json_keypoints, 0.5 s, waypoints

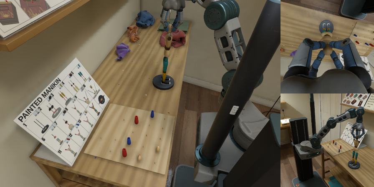R 475 411 371, -3 2 -100, -84 54 4, 26, tips 0 -20 156, 22 0 157, 0 25 157, -22 0 157. Base. Camera -446 306 758, 70 20 -68, 28 -96 0
{"arm": {"points": [479.3, 408.4, 490.8, 494.8, 398.3, 370.0, 456.2, 423.1, 371.8], "thumb": [0.0, -20.3, 156.4], "index": [22.1, 0.0, 157.2], "middle": [0.0, 24.7, 157.1], "ring": [-22.2, 0.0, 156.6]}, "base": [0.0, 0.0, 0.000]}

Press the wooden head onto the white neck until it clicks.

{"arm": {"points": [479.1, 410.0, 487.8, 488.5, 403.8, 367.3, 462.1, 420.8, 368.5], "thumb": [0.0, -14.3, 153.4], "index": [11.2, 1.0, 152.2], "middle": [0.0, 12.7, 152.1], "ring": [-12.2, 1.0, 152.6]}}
